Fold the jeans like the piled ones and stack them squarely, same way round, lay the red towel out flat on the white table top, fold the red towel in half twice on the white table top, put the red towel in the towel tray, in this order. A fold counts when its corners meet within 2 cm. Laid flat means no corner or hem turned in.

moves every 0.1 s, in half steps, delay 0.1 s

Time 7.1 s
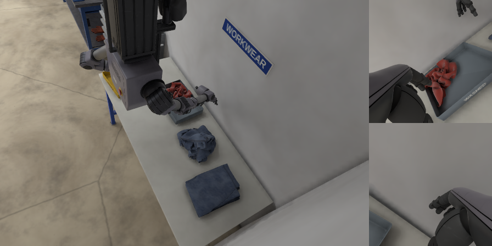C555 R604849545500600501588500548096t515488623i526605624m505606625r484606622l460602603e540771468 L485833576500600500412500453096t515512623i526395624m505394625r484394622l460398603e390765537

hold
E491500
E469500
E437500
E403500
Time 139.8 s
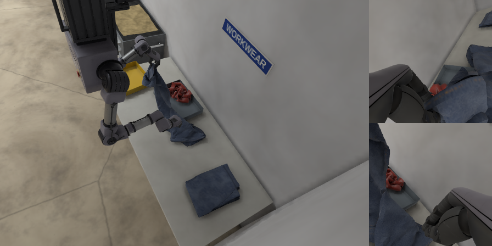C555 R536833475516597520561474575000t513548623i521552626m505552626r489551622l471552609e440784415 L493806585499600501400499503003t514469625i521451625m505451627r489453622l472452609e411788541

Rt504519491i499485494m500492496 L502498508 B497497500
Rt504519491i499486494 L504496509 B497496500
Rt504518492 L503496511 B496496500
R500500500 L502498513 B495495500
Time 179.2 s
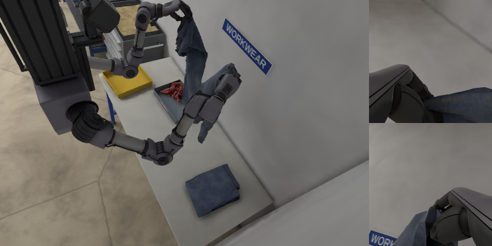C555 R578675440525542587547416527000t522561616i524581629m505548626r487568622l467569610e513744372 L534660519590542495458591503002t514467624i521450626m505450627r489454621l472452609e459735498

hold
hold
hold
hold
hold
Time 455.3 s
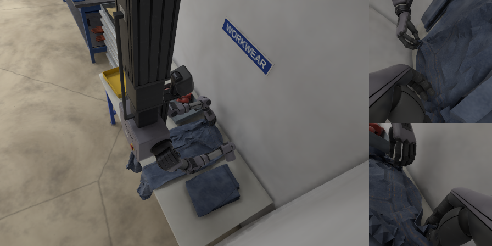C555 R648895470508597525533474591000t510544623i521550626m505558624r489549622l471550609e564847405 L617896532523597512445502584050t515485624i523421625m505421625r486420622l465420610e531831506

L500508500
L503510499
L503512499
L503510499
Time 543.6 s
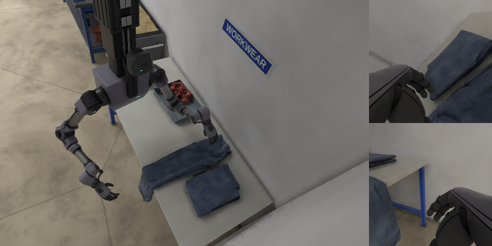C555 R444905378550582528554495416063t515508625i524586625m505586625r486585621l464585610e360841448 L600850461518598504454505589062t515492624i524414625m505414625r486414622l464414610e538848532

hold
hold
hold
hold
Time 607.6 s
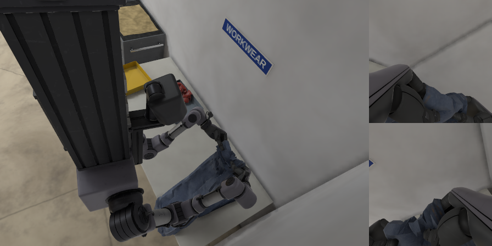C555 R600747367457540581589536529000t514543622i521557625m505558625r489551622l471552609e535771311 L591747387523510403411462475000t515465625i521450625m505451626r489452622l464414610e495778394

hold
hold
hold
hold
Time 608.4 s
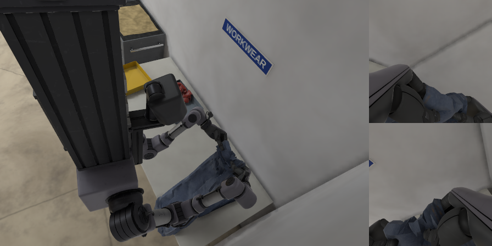C555 R600747367457540581589536529000t514543622i521557625m505558625r489551622l471552609e535771311 L591747387523510403411462475000t515465625i521450625m505451626r489452622l464414610e495778394

hold
hold
B508502501
B521504502
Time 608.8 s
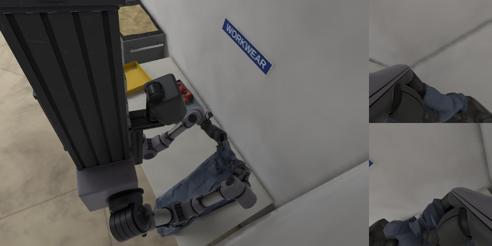C555 R600747367457540581589536529000t514543622i521557625m505558625r489551622l471552609e535771311 L591747387523510403411462475000t515465625i521450625m505451626r489452622l464414610e495778394

B536507503
L504496501 B548510504
B555512505
B561513506
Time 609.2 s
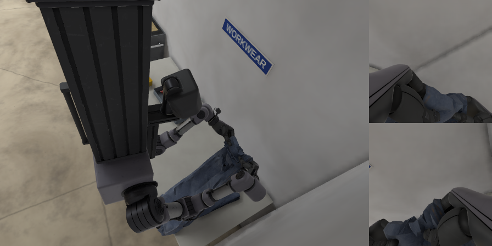C555 R614747376457540580588536529000t514543622i521557625m505558625r489551622l471552609e546771318 L604747396524509403411462474000t515465625i521450625m505451626r489452622l464415610e506778401

B562513506
B559512505
B551511504
B541509504
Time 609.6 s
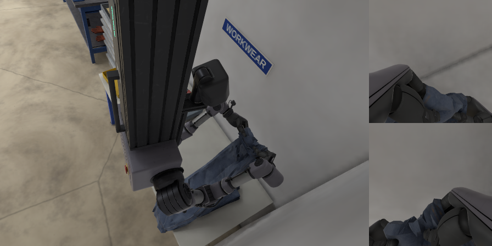C555 R636747391455540580588536531000t514543622i521557625m505558625r489551622l471552609e569771333 L626747411526510404412462473000t515465625i521450625m505451626r489452622l464415610e528778415

B529506503
B516503501
hold
hold
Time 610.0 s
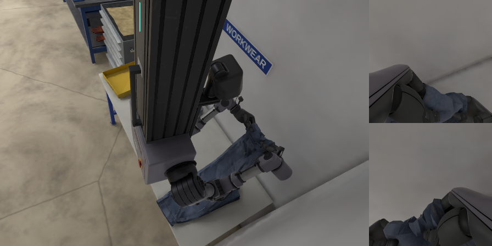C555 R645747398455540579588536532000t514543622i521557625m505558625r489551622l471552609e582771340 L636746418526510404412462472000t515465625i521450625m505451626r489452622l464414610e539778422

hold
hold
hold
R500500500500500500500
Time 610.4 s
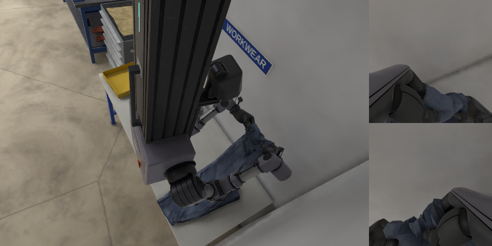C555 R645747398455540579588536532000t514543622i521557625m505558625r489551622l471552609e581771340 L635747417526510404412462472000t515465625i521450625m505451626r489452622l464414610e539778422

hold
hold
hold
hold
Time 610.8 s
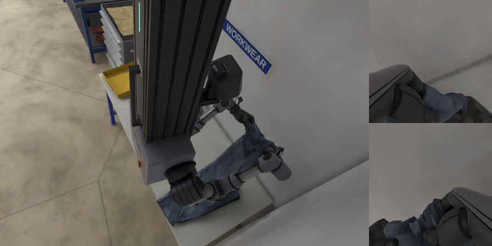C555 R645747398455540580588536531000t514543622i521557625m505558625r489551622l471552609e581771340 L635747417526510404412462472000t515465625i521450625m505451626r489452622l464414610e539778422

hold
hold
hold
hold
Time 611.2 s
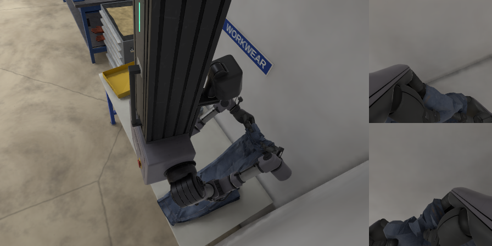C555 R645747398455540580588536531000t514543622i521557625m505558625r489551622l471552609e581771340 L635747417526510404412462472000t515465625i521450625m505451626r489452622l464414610e539778422

hold
hold
hold
hold
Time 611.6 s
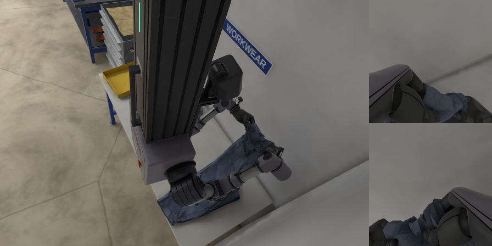C555 R645747398455540580588536531000t514543622i521557625m505558625r489551622l471552609e581771340 L635747417526510404412462472000t515465625i521450625m505451626r489452622l464414610e539778422

hold
L500500500
R502506501e500506500 L500506500e500506500
R502516501e500518500 L500518500e500518500
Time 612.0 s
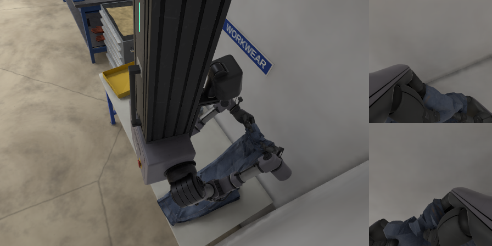C555 R645747398455540580588536531000t514543622i521557625m505558625r489551622l471552609e581771340 L635747417526510404412462472000t515465625i521450625m505451626r489452622l464414610e539778422

R500530500e502532501 L502532501e502532501
R500542500e500542500 L502542501e500542500
R500552500e496548499 L500552500e496548499
R500552500e496548499 L500550500e496546499
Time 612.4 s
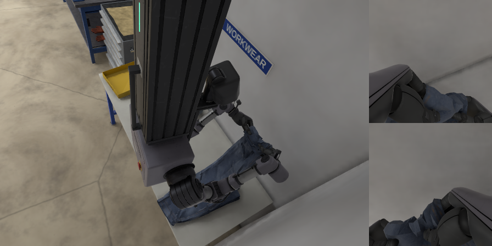C555 R645755398455540579588536531000t514543622i521557625m505558625r489551622l471552609e581777340 L635754417526510404412462472000t515465625i521450625m505451626r489452622l464414610e539784422

R500548500e496546499 L500548500e498544499
R502544501e498544499 L502544501e500544500
R500542500e500542500 L500544500e500542500
R500538500e502540501 L500538500e502540501
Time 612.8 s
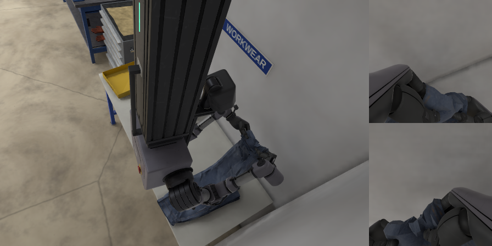C555 R645765398455540580588536531000t514543622i521557625m505558625r489551622l471552609e580787340 L635765417526510404412462472000t515465625i521450625m505451626r489452622l464414610e538794422

R500540500e502542501 L500538500e502542501
R502544501e500544500 L502542501e502544501
R500542500e500544500 L502542501e502544501
R500540500e502542501 L500540500e502542501
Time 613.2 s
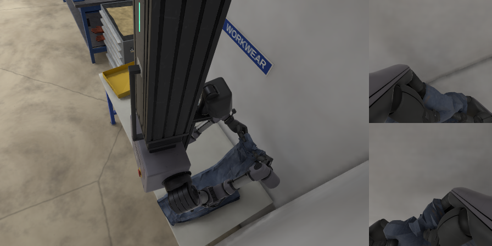C555 R645774398455540580588536531000t514543622i521557625m505558625r489551622l471552609e580796340 L635774417526510404412462472000t515465625i521450625m505451626r489452622l464414610e538802422

R500540500e502542501 L500542500e501542498
R500542500e500542500 L500542500e501544498
R500538500e502540501 L500536500e503540499
R502530501e506538502 L500530500e506540500
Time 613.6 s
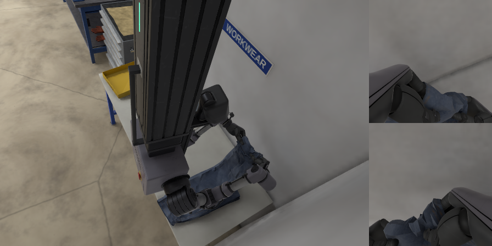C555 R645782398455540580588536531000t514543622i521557625m505558625r489551622l471552609e581804340 L635782417526510404412462472000t515465625i521450625m505451626r489452622l464414610e538811422

R502516501 L500516500
hold
hold
hold
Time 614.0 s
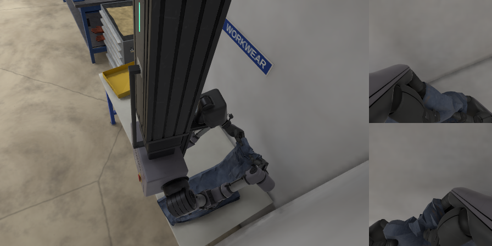C555 R645785398455540580588536532000t514543622i521557625m505558625r489551622l471552609e581809340 L635785417526510404412462472000t515465625i521450625m505451626r489452622l464414610e539816422

hold
hold
R500500500 B503500498
B513498494
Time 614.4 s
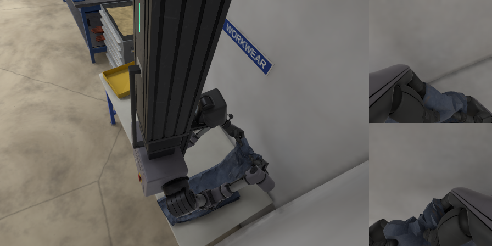C555 R645786398455540580588536531000t514543622i521557625m505558625r489551622l471552609e581809340 L635785417526510404412462472000t515465625i521450625m505451626r489452622l464414610e539816422

B526497488
B530500486
B521503490
L497502501
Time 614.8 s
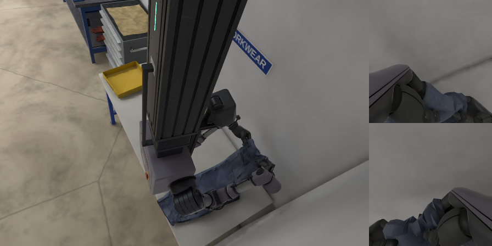C555 R657785396458540581589536528000t514543622i521557625m505558625r489551622l471552609e590809341 L647785416523510403411462475000t515465625i521450625m505451626r489452622l464414610e551816424

hold
hold
hold
hold
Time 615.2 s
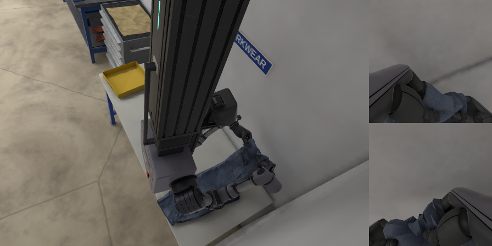C555 R656786396457540581589536528000t514543622i521557625m505558625r489551622l471552609e590809341 L646785416523510403411462475000t515465625i521450625m505451626r489452622l464414610e551816424

hold
hold
hold
hold
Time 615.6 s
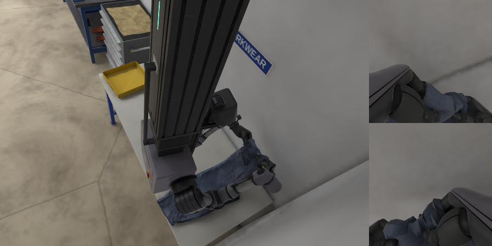C555 R655786396457540581589536528000t514543622i521557625m505558625r489551622l471552609e590809341 L646785416523510403411462475000t515465625i521450625m505451626r489452622l464414610e550816424

hold
hold
hold
hold
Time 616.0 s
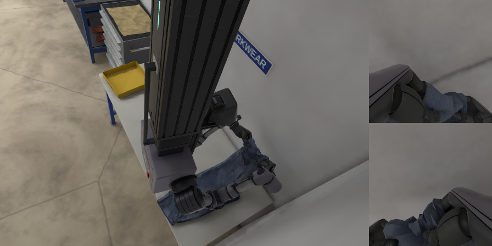C555 R656786396457540581589536528000t514543622i521557625m505558625r489551622l471552609e590809341 L646785416523510403411462475000t515465625i521450625m505451626r489452622l464414610e550816424

hold
hold
hold
hold
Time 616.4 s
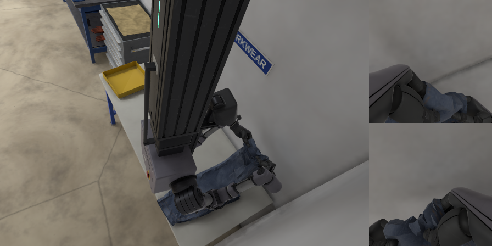C555 R656786396457540581589536528000t514543622i521557625m505558625r489551622l471552609e590809341 L646785416523510403411462475000t515465625i521450625m505451626r489452622l464414610e550816424

hold
hold
hold
hold
R513516506499498502500 L511516506499500502500
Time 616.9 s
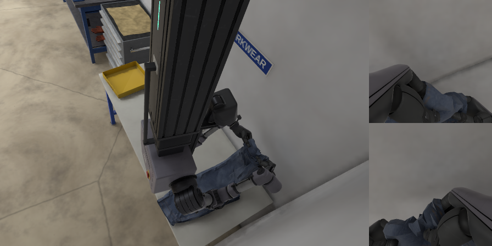C555 R656786396457540581589536528000t514543622i521557625m505558625r489551622l471552609e590809341 L646785416523510403411462475000t515465625i521450625m505451626r489452622l464414610e550816424

R523534512497498503500 L520534509499500504500
R529540514496498505500 L525540512499498504500
R529540514496498505500 L527540513499498504500
R530540512497496503500 L525540512498498506500
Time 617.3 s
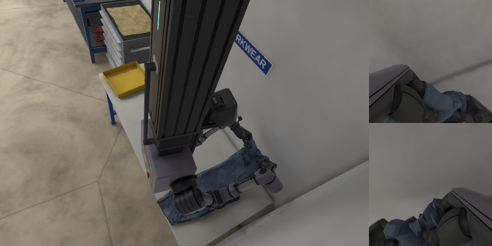C555 R659791398455540580587539529000t514543622i521557625m505558625r489551622l471552609e591808341 L650791418523509403412460475000t515465625i521450625m505451626r489452622l464414610e550816426

R531540514497496503500 L525540512
R529538514497498503500 L523538512499498504500
R527538513496498505500 L525540512501498504500
R527540513496498505500 L525542512500498506500
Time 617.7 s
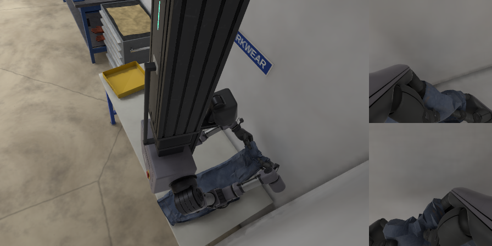C555 R665800401452540578585543531000t514543622i521557625m505558625r489551622l471552609e594806341 L655799420523509403413457475000t515465625i521450625m505451626r489452622l464414610e551816429

R529540514497498503500 L525540512498498506500
R529542514497498503500 L525540512
R529538514497498503500 L525538512499498504500
R529538514496498505500 L525538514499498504500
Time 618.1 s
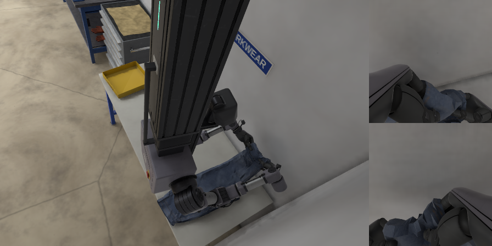C555 R671809404448540576583547532000t514543622i521557625m505558625r489551622l471552609e598802342 L660808423524509403415454475000t514465625i521450625m505451626r489452622l464414610e553814432

R525540512494498504500 L523540512500498506500
R518542508494498504500 L516542507499500508500
R510546503494496506500 L506546500498500508500
R503548499494496506500 L501550498497500510500
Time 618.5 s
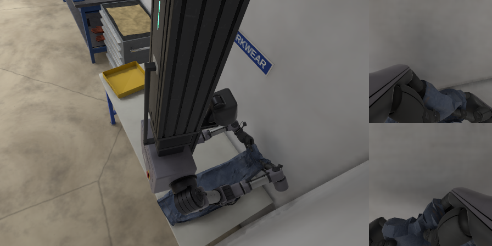C555 R676817406445540573580551532000t514543622i521557625m505558625r489551622l471552609e603797344 L665816425524509403417450475000t514465625i521450625m505451626r489452622l464414610e556812434

R500550500492496506500 L497550497497500510500
R500550500491496508500 L499548497497502510500
R500550500493496508500 L499550497497502510500
R501548496494496506500 L499548496499500510500
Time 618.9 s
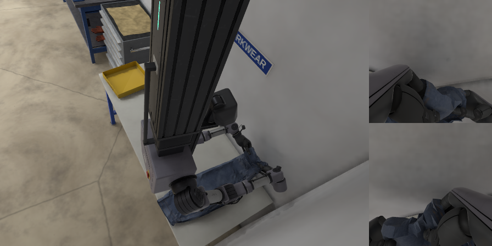C555 R676828406440540569576557532000t514543622i521557625m505558625r489551622l471552609e606794344 L665827425523508403420444477000t514465625i521450625m505451626r489452622l464414610e556812435

R497548495492496506500 L494548494499500510500
R487542489492496506500 L485542487499502508500
R477538486494498506500 L478538482499502508500
R473538481494498506500 L473538479499502508500
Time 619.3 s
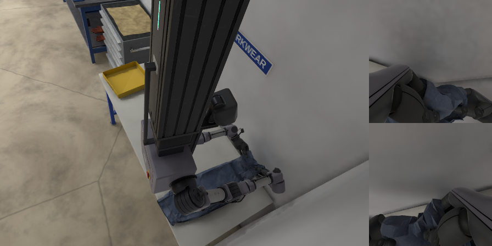C555 R675837405436540566572562531000t514543622i521557625m505558625r489551622l471552609e609790345 L663837423521509403424439478000t514465625i521450625m505451626r489452622l464414610e556812434

R473538479494498504500 L471538478498502508500
R475536479496496505500 L473536481499502508500
R473538481496496507500 L473536481499502508500
R473536481496496507500 L473536479499502508500
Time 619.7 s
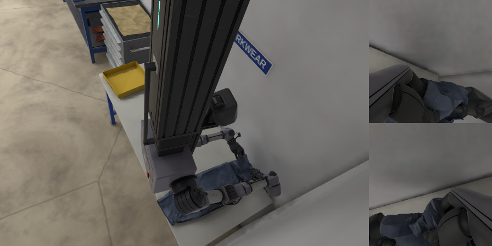C555 R669846400433540563568566530000t514543622i521557625m505558625r489551622l471552609e606795343 L657845419519509402428434479000t514465625i521450625m505451626r489452622l464414610e553815431

R473536481494498504500 L471536478500502506500
R473536479494498504500 L471536478500504506500
R473536479494496506500 L473536479498504508500
R471532478496496507500 L471532478498502508500
